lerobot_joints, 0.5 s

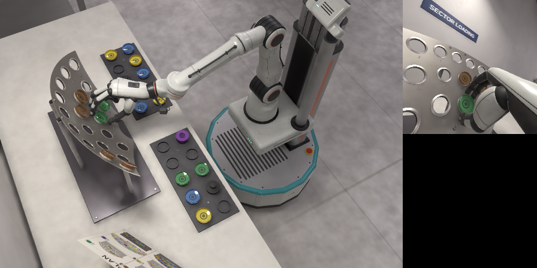R joints -3 1 102 -105 28 115, 783 -37 1010, 73 -7 -68, 57 -50 66, 51, tips 23 29 176, 35 102 178, 8 101 178, -14 60 80, -31 60 72. Torso joints 203. Base. Camera 887 903 2254, -26 -47 -84, -88 48 0
{"j1.pos": -3.5, "j2.pos": 0.6, "j3.pos": 102.3, "j4.pos": -105.5, "j5.pos": 28.1, "j6.pos": 114.9, "grip.pos": 37, "thumb_x.pos": 22.8, "thumb_y.pos": 29.5, "thumb_z.pos": 176.4, "index_x.pos": 34.8, "index_y.pos": 102.4, "index_z.pos": 177.9, "middle_x.pos": 8.2, "middle_y.pos": 101.0, "middle_z.pos": 177.7, "ring_x.pos": -14.2, "ring_y.pos": 60.4, "ring_z.pos": 79.5, "little_x.pos": -31.4, "little_y.pos": 59.6, "little_z.pos": 72.5, "t1.pos": 203.4, "forward.pos": 0.0, "left.pos": 0.0, "turn_left.pos": 0.0}

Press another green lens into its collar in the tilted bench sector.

{"j1.pos": -3.7, "j2.pos": -5.9, "j3.pos": 103.9, "j4.pos": -87.1, "j5.pos": 24.1, "j6.pos": 95.0, "grip.pos": 47, "thumb_x.pos": 21.2, "thumb_y.pos": 23.5, "thumb_z.pos": 176.4, "index_x.pos": 33.8, "index_y.pos": 109.1, "index_z.pos": 177.9, "middle_x.pos": 8.3, "middle_y.pos": 108.5, "middle_z.pos": 177.7, "ring_x.pos": -14.2, "ring_y.pos": 57.0, "ring_z.pos": 89.0, "little_x.pos": -29.9, "little_y.pos": 55.5, "little_z.pos": 80.6, "t1.pos": 203.4, "forward.pos": 0.1, "left.pos": -0.2, "turn_left.pos": 0.0}
